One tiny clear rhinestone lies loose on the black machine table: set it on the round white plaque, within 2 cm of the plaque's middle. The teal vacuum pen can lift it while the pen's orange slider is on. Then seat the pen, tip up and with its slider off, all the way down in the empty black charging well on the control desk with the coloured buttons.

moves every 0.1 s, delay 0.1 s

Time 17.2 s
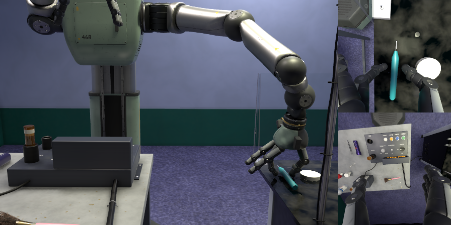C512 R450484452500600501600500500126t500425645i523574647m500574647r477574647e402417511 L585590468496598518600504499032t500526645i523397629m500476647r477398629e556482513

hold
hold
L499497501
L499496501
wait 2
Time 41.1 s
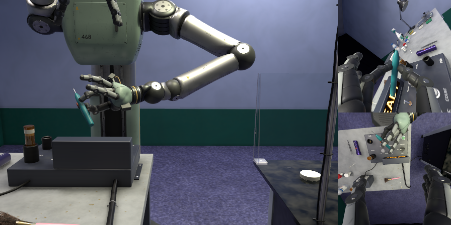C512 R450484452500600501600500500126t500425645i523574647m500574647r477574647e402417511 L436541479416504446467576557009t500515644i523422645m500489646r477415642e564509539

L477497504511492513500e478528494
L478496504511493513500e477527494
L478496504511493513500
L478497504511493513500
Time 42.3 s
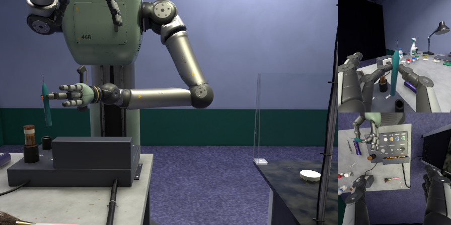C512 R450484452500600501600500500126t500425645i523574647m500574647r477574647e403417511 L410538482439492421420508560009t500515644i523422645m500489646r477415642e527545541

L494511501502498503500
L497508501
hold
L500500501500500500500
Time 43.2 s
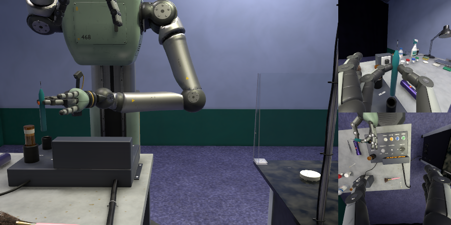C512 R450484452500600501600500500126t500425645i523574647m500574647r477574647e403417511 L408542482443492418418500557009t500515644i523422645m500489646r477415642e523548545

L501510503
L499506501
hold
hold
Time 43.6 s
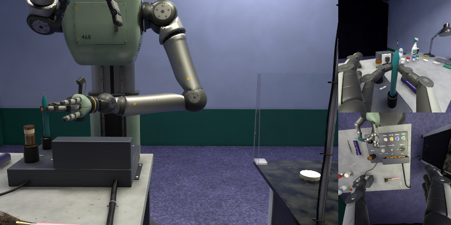C512 R450484452500600501600500500126t500425645i523574647m500574647r477574647e403417511 L409547483443492418418500557009t500515644i523422645m500489646r477415642e523549547

hold
L499500501
L499503501
L499505501
L499505501
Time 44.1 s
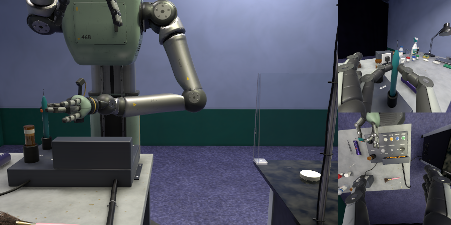C512 R450484452500600501600500500126t500425645i523574647m500574647r477574647e403417511 L409548483443492418418500557009t500515644i523422645m500489646r477415642e523549547

L499505501
L500505501
L500505501
L499505501
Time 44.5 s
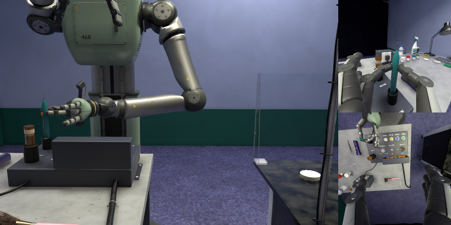C512 R450484452500600501600500500126t500425645i523574647m500574647r477574647e403417511 L409550483443492418418500557009t500515644i523422645m500489646r477415642e523549547

L499505501e499499497
L499505501
L499505501
L499505502
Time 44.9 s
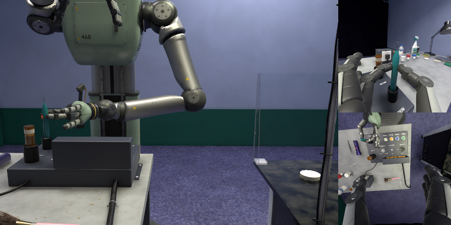C512 R450484452500600501600500500126t500425645i523574647m500574647r477574647e403417511 L409553483443492418418501557009t500515644i523422645m500489646r477415642e523549547

L499505501
L499505501
L500505501
L500505501
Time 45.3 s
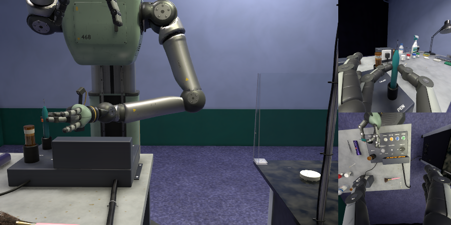C512 R450484452500600501600500500126t500425645i523574647m500574647r477574647e403417511 L409555483443492418418500557009t500515644i523422645m500489646r477415642e522549548

L499499501
hold
Lt500493497m500510495
Lt500497500i500498499m500504499r500498499
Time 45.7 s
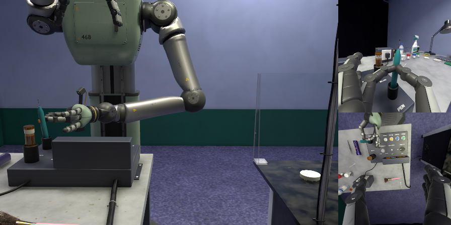C512 R450484452500600501600500500126t500425645i523574647m500574647r477574647e403417511 L409555483443492418418500557000t500510642i523422645m500497642r477415642e523549548

Lt500501501i500493497m500499501r500496497
Li500490495r500493495
Li500490495r500492495
Li500492496r500496497
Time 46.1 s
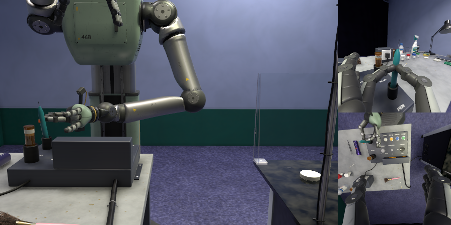C512 R450484452500600501600500500126t500425645i523574647m500574647r477574647e403417511 L409555484443492418418500557000t500512643i523414641m500496644r477409638e523549548

Li500494497
Li500497498r500499499
Li500499499r500499499
Li500498498
Li500499499
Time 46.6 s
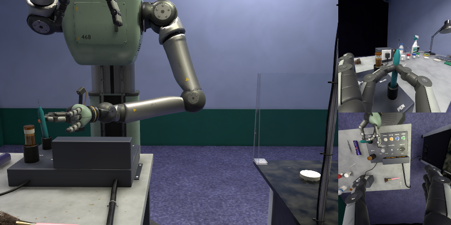C512 R450484452500600501600500500126t500425645i523574647m500574647r477574647e403417511 L409555483443492418418500557000t500512643i523408638m500496644r477407637e523549548

hold
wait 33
Lt500502500i500498499m500497501r500498499
Lt500509501i500494496m500488502r500494496
Lt500516502i500491493m500479503r500492493
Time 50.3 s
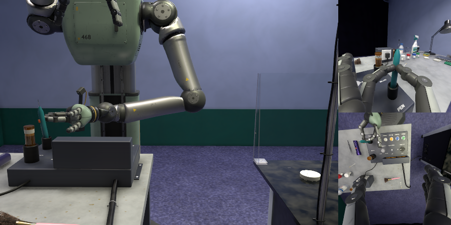C512 R450484452500600501600500500126t500425645i523574647m500574647r477574647e403417511 L409555483443492418418500557000t500512643i523406636m500494644r477406636e523549548

Lt500516501i500493494m500479502r500493494
Lm500486501
Li500497497r500497498
Lt500503500
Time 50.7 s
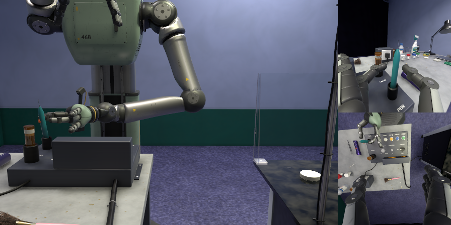C512 R450484452500600501600500500126t500425645i523574647m500574647r477574647e403417511 L409555483443492418418500557036t500528645i523400632m500474647r477401632e522549548

Lr500497497
Li500496496
hold
hold
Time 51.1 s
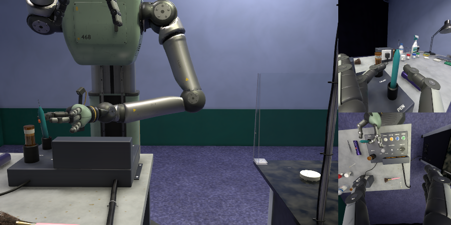C512 R450484452500600501600500500126t500425645i523574647m500574647r477574647e403417511 L409555483443492418418500557039t500529645i523400631m500472647r477398629e522549548

hold
hold
L500500501
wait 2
L496499498502500497500i500497498m500501500
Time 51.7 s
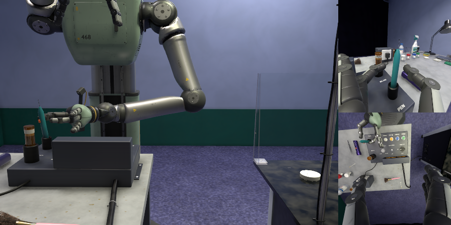C512 R450484452500600501600500500126t500425645i523574647m500574647r477574647e403417511 L409555483443492418418500557039t500529645i523400631m500472647r477398629e523549548

L494498496505500494500t500496500m500504500
L493497496505500494500m500505500
L494498498504500494500t500495500m500505500
L497499499t500499500m500502500
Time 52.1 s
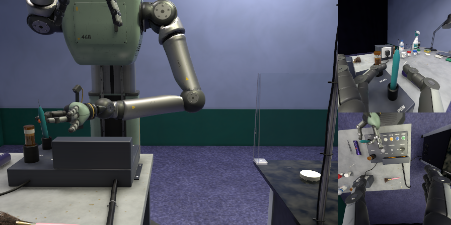C512 R450484452500600501600500500126t500425645i523574647m500574647r477574647e403417511 L407555482442500418418503558034t500527645i523398630m500475647r477398629e522549546

Lt500494499i500502502m500509498r500502502
L499499501t500498500i500499500m500501500r500499500
L499499501t500496499i500501501m500507498r500501501
Lt500500501i500499499m500499501r500500499
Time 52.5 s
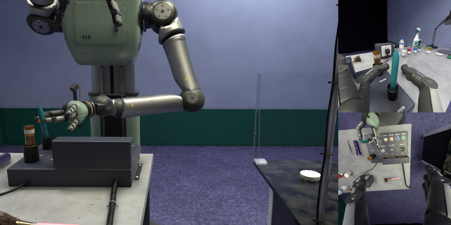C512 R450484452500600501600500500126t500425645i523574647m500574647r477574647e403417511 L407555481443504418418504557024t500523644i523398630m500481646r477398630e521549546

Lt500497501m500503501
Lt500497501m500502501
Lt500495500m500504500
Lt500495500m500505500
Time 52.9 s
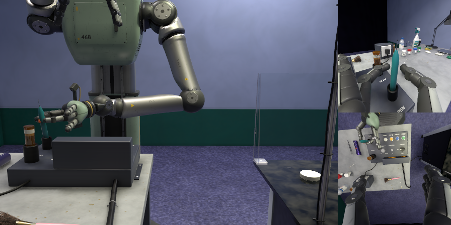C512 R450484452500600501600500500126t500425645i523574647m500574647r477574647e403417511 L406555481443504418418504557019t500521645i523399631m500483647r477402633e521549546

Lt500494500m500505500
Lt500495500m500505500
Lt500498499i500499499m500503499
Lt500496498i500500499m500508497r500497497
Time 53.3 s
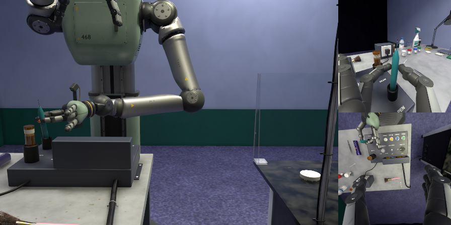C512 R450484452500600501600500500126t500425645i523574647m500574647r477574647e403417511 L406555481443504418418504557013t500517645i523399631m500486647r477402633e521549546

Lt500493497i500503503m500513494r500501500
Lt500492497i500506505m500513494r500504503
Lt500491497i500507505m500514495r500505504
Li500507505m500513495r500503502
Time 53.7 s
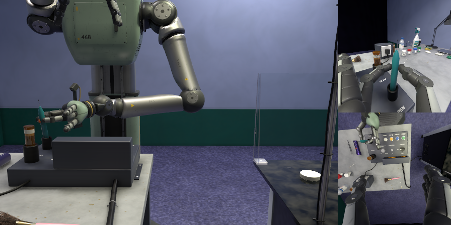C512 R450484452500600501600500500126t500425645i523574647m500574647r477574647e403417511 L406555481443504418418504557011t500516645i523403634m500488646r477407637e521549546

Li500505504r500502501
Li500507504
Lr500504502
L501500502499500502500i500504502r500506503
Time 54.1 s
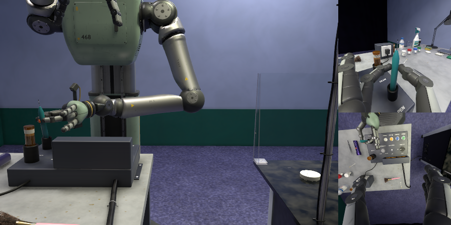C512 R450484452500600501600500500126t500425645i523574647m500574647r477574647e403417511 L406555481443504418418504557011t500516645i523410639m500487647r477410639e521549546

L502500503497500503500i500505503r500506503
L503500504496500504500i500506503r500506503
L503501504496500505500r500506503
L503501503497500505500
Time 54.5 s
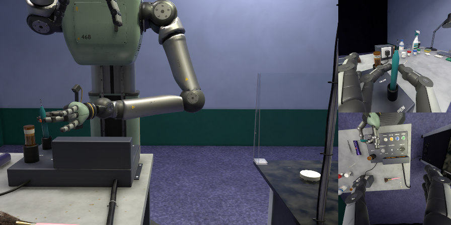C512 R450484452500600501600500500126t500425645i523574647m500574647r477574647e403417511 L407555482443498418418503557011t500516645i523417643m500487647r477417642e522549547

L502500502498500503500i500503501r500504502
hold
hold
Lt500494498m500510496
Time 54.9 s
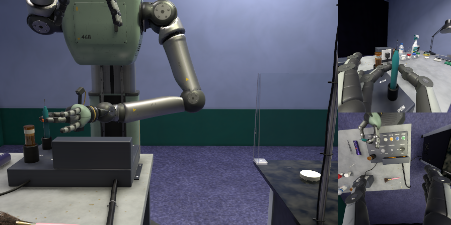C512 R450484452500600501600500500126t500425645i523574647m500574647r477574647e403417511 L409555483443493418418500557011t500516645i523422645m500487647r477422645e522550548

Lt500498499m500503499r500499500
Lt500501500i500499500m500499500
hold
Lt500501500m500499500
Lt500501500
Lt500503500m500497500
Lt500507500i500492496m500493500r500493496
Lt500509500i500487492m500490500r500488493
Lt500511500i500486492m500489500r500487492
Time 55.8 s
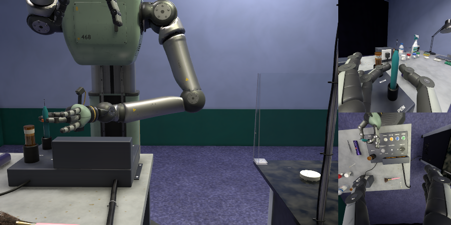C512 R450484452500600501600500500126t500425645i523574647m500574647r477574647e403417511 L409555483443493418418500557019t500520645i523420644m500483647r477420645e522550548

Lt500512500i500487491m500488500r500487491
Lt500513500i500488491m500488500r500488491
Lt500509500i500495495r500490492
Li500492493
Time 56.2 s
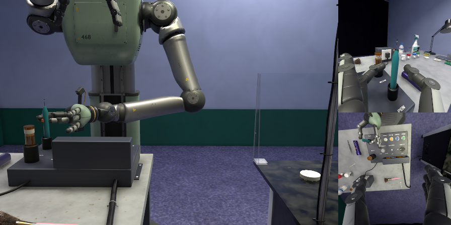C512 R450484452500600501600500500126t500425645i523574647m500574647r477574647e403417511 L409555483443493418418500557045t500532645i523404635m500470647r477404635e522550548

hold
Li500495495
Li500496496r500499499
hold
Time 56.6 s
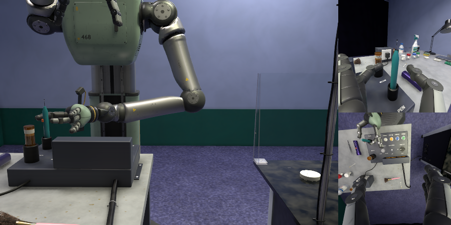C512 R450484452500600501600500500126t500425645i523574647m500574647r477574647e403417511 L409555483443493418418500557054t500537645i523400632m500465647r477398629e522550548

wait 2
L500500503
L505500509
L511499517
L515496524e515497509
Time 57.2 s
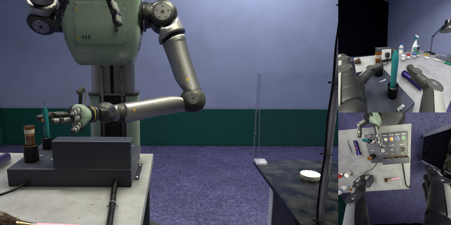C512 R450484452500600501600500500126t500425645i523574647m500574647r477574647e403417511 L410555485443493418418500557054t500537645i523400632m500465647r477398629e525549551

L517493527e517495510
L516492524499500501500
L514492521
L511492518
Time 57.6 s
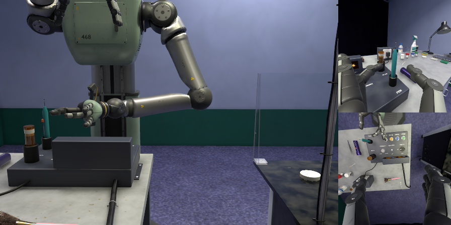C512 R450484452500600501600500500126t500425645i523574647m500574647r477574647e403417511 L417553494443493418418500558054t500537645i523400632m500465647r477398629e530548554

L508494514
L504497507
L501498503
hold
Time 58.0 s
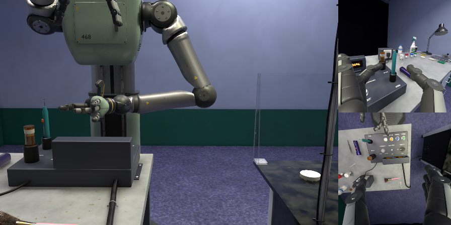C512 R450484452500600501600500500126t500425645i523574647m500574647r477574647e403417511 L421551500443492418418500558054t500537645i523400632m500465647r477398629e534546558

L499500501
hold
hold
hold
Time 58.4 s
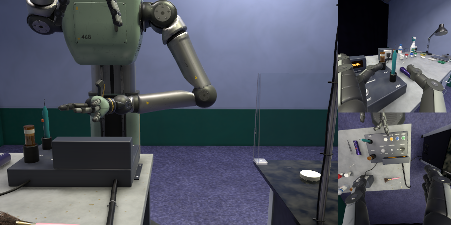C512 R450484452500600501600500500126t500425645i523574647m500574647r477574647e403417511 L421551500443492418418500558054t500537645i523400632m500465647r477398629e535546558

hold
hold
hold
hold
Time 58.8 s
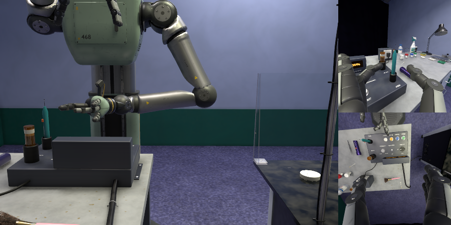C512 R450484452500600501600500500126t500425645i523574647m500574647r477574647e403417511 L421551500443492418418500558054t500537645i523400632m500465647r477398629e535546558

done
